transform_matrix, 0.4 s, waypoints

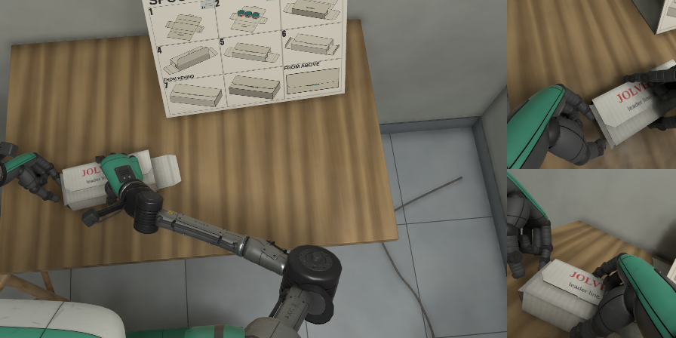R 505 47 33, 15 43 -89, 94 21 26, 56, tips 14 -2 125, 15 94 127, 6 45 62, -10 43 56, -22 41 51. L 487 149 42, -39 -55 -74, -89 1 45, 19, tips 15 -23 124, 15 -70 125, 6 -43 74, -10 -40 66, -21 -39 59. Base. Camera 63 -249 1241, 35 -2 -94, -7 -100 0
right matrix: -0.301 0.942 0.151 0.505 0.879 0.213 0.426 0.047 0.369 0.261 -0.892 0.033; gripper: 0.056; thumb: 0.014 -0.002 0.125; index: 0.015 0.094 0.127; middle: 0.006 0.045 0.062; ring: -0.010 0.043 0.056; little: -0.022 0.041 0.051
left matrix: 0.236 -0.891 -0.387 0.487 -0.838 0.015 -0.545 0.149 0.492 0.453 -0.743 0.042; gripper: 0.019; thumb: 0.015 -0.023 0.124; index: 0.015 -0.070 0.125; middle: 0.006 -0.043 0.074; ring: -0.010 -0.040 0.066; little: -0.021 -0.039 0.059
base: 0.000 0.000 0.000

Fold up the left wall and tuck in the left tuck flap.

right matrix: -0.302 0.941 0.156 0.505 0.879 0.212 0.426 0.049 0.368 0.265 -0.891 0.029; gripper: 0.042; thumb: 0.018 0.050 0.119; index: 0.018 0.050 0.124; middle: 0.006 0.046 0.062; ring: -0.010 0.043 0.057; little: -0.021 0.042 0.051
left matrix: 0.235 -0.891 -0.389 0.488 -0.837 0.018 -0.547 0.144 0.494 0.455 -0.741 0.042; gripper: 0.018; thumb: 0.015 -0.023 0.125; index: 0.016 -0.069 0.125
